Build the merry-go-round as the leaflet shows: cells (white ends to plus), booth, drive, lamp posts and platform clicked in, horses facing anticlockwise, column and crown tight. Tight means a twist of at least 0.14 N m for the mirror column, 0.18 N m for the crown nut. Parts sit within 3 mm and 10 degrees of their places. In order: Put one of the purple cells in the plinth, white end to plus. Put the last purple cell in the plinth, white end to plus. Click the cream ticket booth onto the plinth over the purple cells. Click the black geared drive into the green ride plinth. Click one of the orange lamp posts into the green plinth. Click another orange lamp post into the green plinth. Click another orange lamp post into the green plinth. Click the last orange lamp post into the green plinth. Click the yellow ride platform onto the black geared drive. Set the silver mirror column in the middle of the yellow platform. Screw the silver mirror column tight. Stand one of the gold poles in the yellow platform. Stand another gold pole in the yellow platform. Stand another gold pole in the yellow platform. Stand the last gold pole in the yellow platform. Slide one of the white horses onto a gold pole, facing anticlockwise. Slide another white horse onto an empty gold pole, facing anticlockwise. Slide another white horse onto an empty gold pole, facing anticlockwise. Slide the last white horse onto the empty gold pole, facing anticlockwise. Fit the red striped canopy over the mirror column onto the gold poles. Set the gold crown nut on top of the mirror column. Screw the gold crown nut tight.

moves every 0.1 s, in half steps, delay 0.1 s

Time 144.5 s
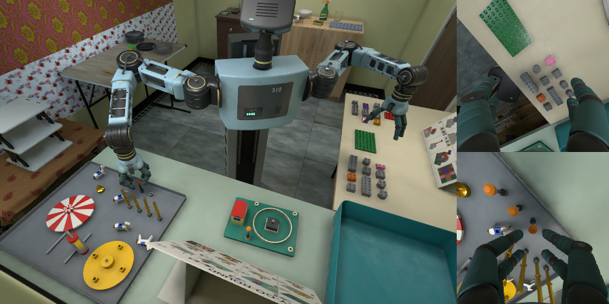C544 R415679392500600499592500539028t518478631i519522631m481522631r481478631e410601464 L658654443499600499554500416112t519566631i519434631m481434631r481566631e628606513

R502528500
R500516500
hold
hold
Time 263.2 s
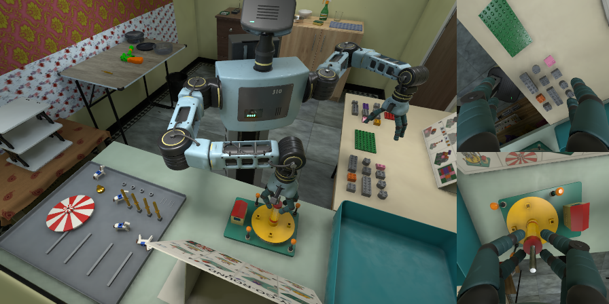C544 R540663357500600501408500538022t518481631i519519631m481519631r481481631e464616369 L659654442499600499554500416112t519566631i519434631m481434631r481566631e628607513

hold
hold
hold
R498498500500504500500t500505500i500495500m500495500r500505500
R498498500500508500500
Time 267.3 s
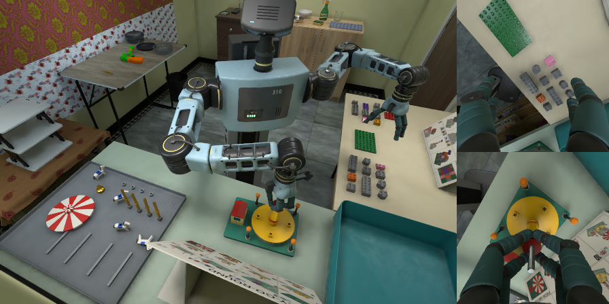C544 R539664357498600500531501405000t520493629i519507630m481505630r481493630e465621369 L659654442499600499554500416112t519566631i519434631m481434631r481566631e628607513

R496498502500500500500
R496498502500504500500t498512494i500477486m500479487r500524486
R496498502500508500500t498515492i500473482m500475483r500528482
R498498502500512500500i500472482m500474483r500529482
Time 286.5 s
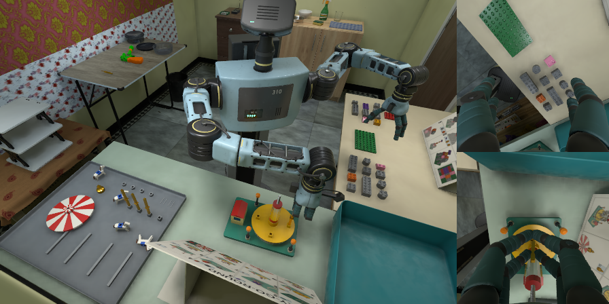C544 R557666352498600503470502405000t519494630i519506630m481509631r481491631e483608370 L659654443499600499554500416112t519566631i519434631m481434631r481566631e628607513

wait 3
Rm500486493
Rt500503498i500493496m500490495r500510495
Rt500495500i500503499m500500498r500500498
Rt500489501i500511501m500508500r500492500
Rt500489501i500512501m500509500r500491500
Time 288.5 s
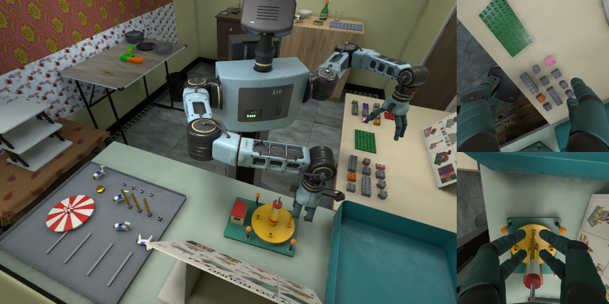C544 R557664352498600503470502405020t519482631i519518631m481518631r481482631e483608370 L659654442499600499554500416112t519566631i519434631m481434631r481566631e628607513

R463394511500492500500
R433400515500486500500
R407420519500480500500e414464504
R381452523500470500500e388480508
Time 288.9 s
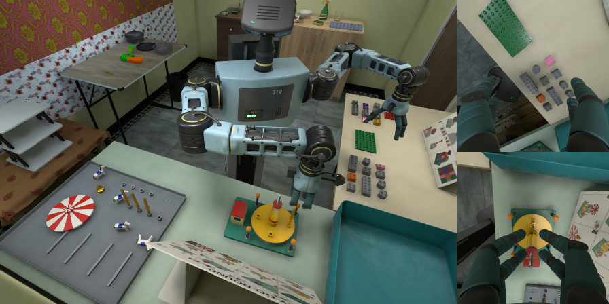C544 R551649353499600502475502403020t519482631i519518631m481518631r481482631e478602370 L659654442499600499554500416112t519566631i519434631m481434631r481566631e628607513

R363478526502462502500e375494515
R356494530502456502500e367508524
R354500532502454504500e368512533
R356502530502452504500
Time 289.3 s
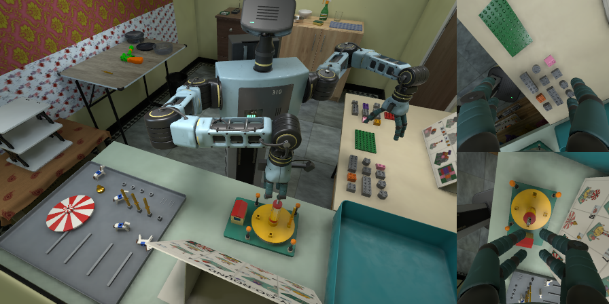C544 R527644357499600501498501400020t519482631i519518631m481518631r481482631e453600373 L659654442499600499554500416112t519566631i519434631m481434631r481566631e628607513

R362504528502450504500
R369506525504448504500
R375506525504448504500
R377508525504448504500
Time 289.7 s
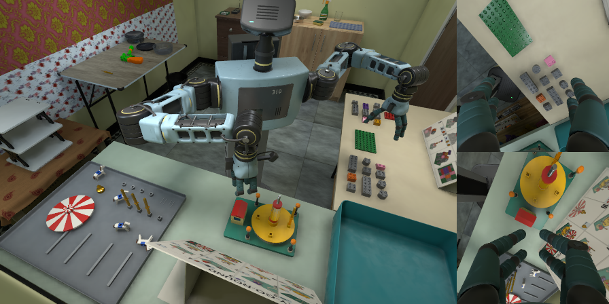C544 R508645360497600501522502403020t519482631i519518631m481518631r481482631e438603379 L659654442499600499554500416112t519566631i519434631m481434631r481566631e628607513

R377508525504450504500
R378510527502448502500
R376516527504448502500
R374520527502448502500
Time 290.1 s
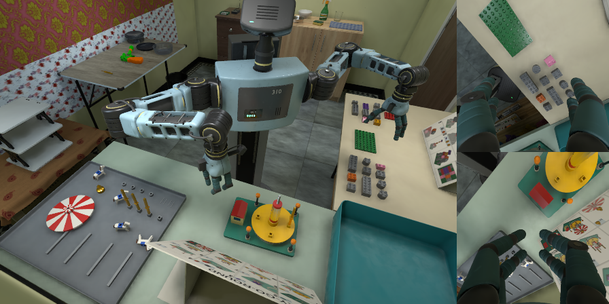C544 R489646363496600501549503413020t519482631i519518631m481518631r481482631e423607390 L659654442499600499554500416112t519566631i519434631m481434631r481566631e628607513

R369524525504450504500
R366526528502450504500
R362524528504450504500
R358522528504450504500
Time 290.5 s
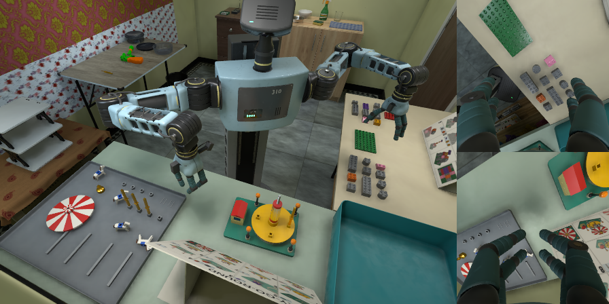C544 R468650366495600501571504430020t519482631i519518631m481518631r481482631e411610407 L659654442499600499554500416112t519566631i519434631m481434631r481566631e628607513

R356522528504454504500
R356530528502458502500e481518624 Le500498500
R361542526502462502500e490518613
R381554523502470502500e497518592
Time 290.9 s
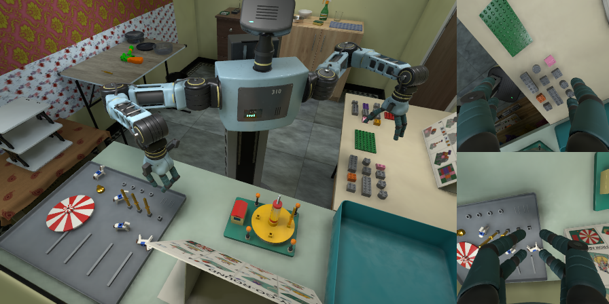C544 R445654370495600501586505450020t519482631i519518631m481518631r481482631e404612428 L659654443499600499554500416112t519566631i519434631m481434631r481566631e628607513

R407560519502478504500
R441558512
R471550508
R490532505
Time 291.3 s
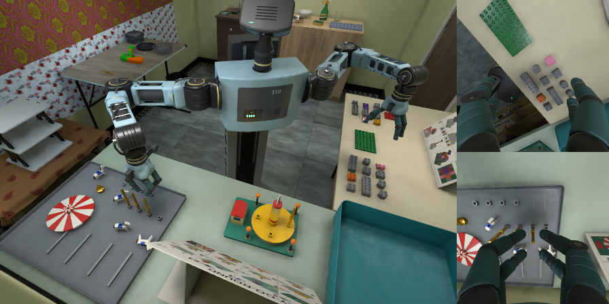C544 R430664372494600502592506461020t519482631i519518631m481518631r481482631e404615441 L658654443499600499554500416112t519566631i519434631m481434631r481566631e628607513

R498516502
hold
R500502500
hold
hold
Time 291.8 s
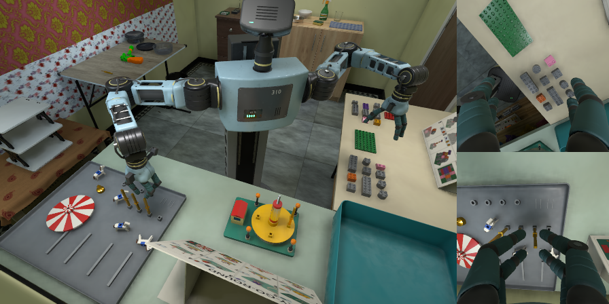C544 R430666373493600501592507461020t519482631i519518631m481518631r481482631e404615441 L658654443499600499554500416112t519566631i519434631m481434631r481566631e628607513

hold
hold
hold
R502500498
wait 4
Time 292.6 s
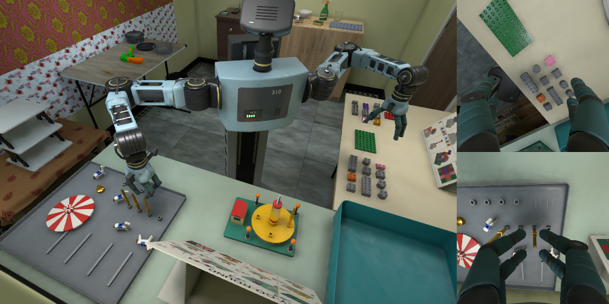C544 R430666372493600502592507461020t519482631i519518631m481518631r481482631e404615441 L658654443499600499554500416112t519566631i519434631m481434631r481566631e628607513

R502512502500502498500
R504524502
R506538500
R504542500
R502536500
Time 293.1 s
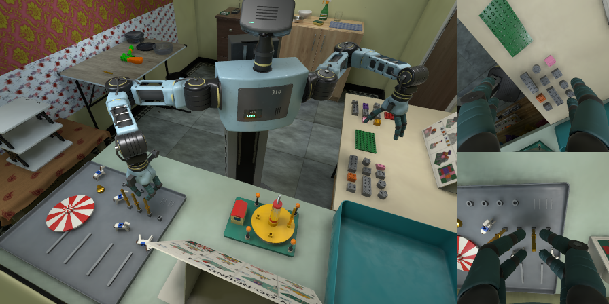C544 R431670372494600502591507460020t519482631i519518631m481518631r481482631e404614441 L658654443499600499554500416112t519566631i519434631m481434631r481566631e628607513

R502526500
R500514500498500500500
hold
hold
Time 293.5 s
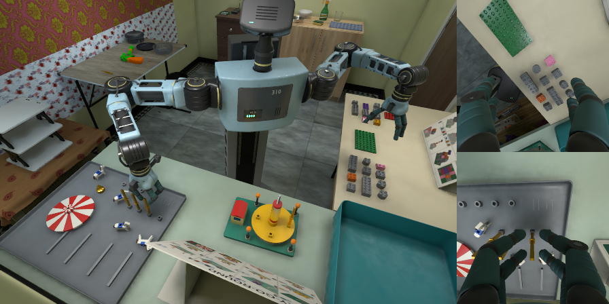C544 R431675372494600501591506460020t519482631i519518631m481518631r481482631e404614441 L658654443499600499554500416112t519566631i519434631m481434631r481566631e628607513

hold
Rt500505500i500495500m500496500r500505500
hold
Ri500495500m500496500r500505500
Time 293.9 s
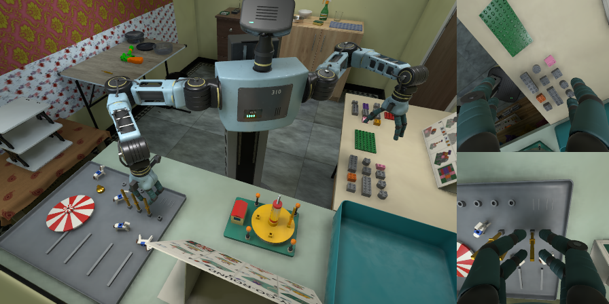C544 R431675372494600501591506460016t519484631i519516631m481516631r481484631e404614441 L658654443499600499554500416112t519566631i519434631m481434631r481566631e628607513

Rt500505500i500495500m500496500r500505500
Rt500505500i500495500m500496500r500505500
Ri500495500m500496500r500505500
Rt500505500i500495500m500496500r500505500
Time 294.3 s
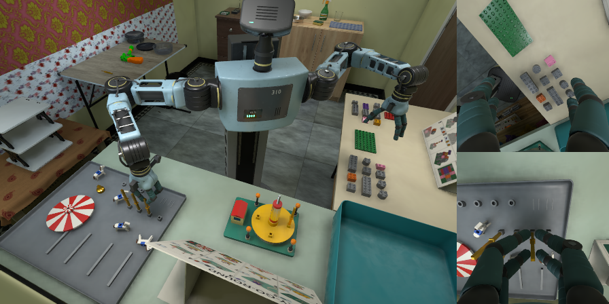C544 R431675372494600501591506460004t519490631i519510631m481512631r481489631e404614441 L658654443499600499554500416112t519566631i519434631m481434631r481566631e628607513

Rt500505500i500495500m500495500r500500499
Rt500501500i500498500m500499500r500503499
Rt500502498i500494497m500494497r500508497
Rt500505496i500489494m500490494r500513494
Rt500508496i500486493m500486493r500516493
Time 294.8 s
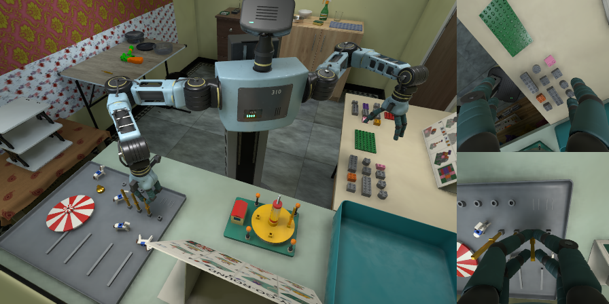C544 R431675372494600501591506460000t519493631i519506631m481510631r481490631e404614441 L658654443499600499554500416112t519566631i519434631m481434631r481566631e628607513

hold
Rt500507497i500488494r500515493
hold
R502494500
R502486502
R500476502
R500464502
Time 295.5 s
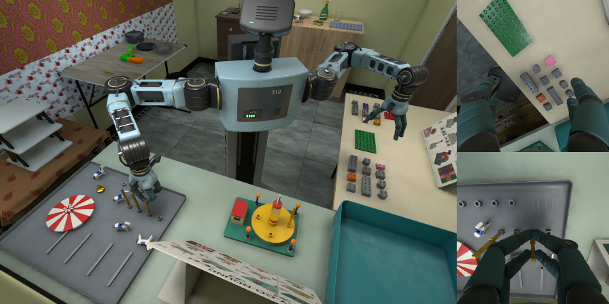C544 R431673372494600501591506460000t519494630i519505630m481509630r481491631e404614441 L658654443499600499554500416112t519566631i519434631m481434631r481566631e628607513

R500462500
R502466500
R502476500
hold
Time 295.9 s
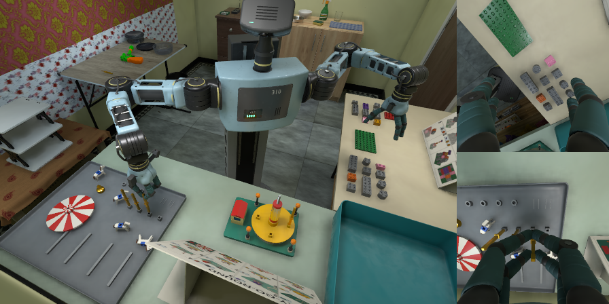C544 R431668372494600501591506460000t519494630i519505630m481509630r481491631e404614441 L658654443499600499554500416112t519566631i519434631m481434631r481566631e628607513

R500494500
hold
hold
R508486499
R522472498
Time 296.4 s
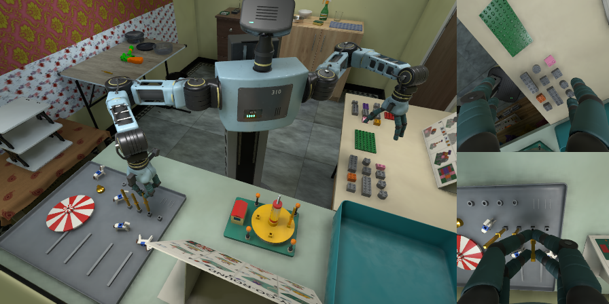C544 R431667372494600501591506460000t519494630i519505630m481509630r481491631e404614441 L658654443499600499554500416112t519566631i519434631m481434631r481566631e628607513

R554456500
R586452502500498498500
R612454500
R626460499
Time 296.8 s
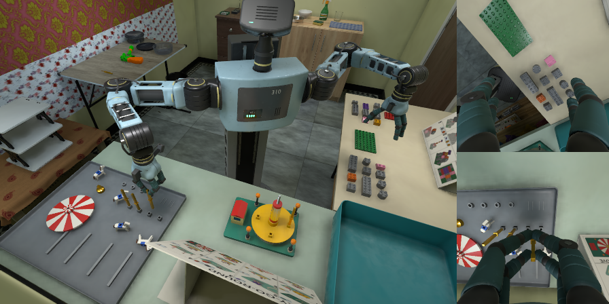C544 R438661372494600501592506460000t519494630i519505630m481509630r481491631e404614437 L658654443499600499554500416112t519566631i519434631m481434631r481566631e628607513

R634468500500496498500
R639474504
R639478506500496496500
R639482506500496496500e541482379
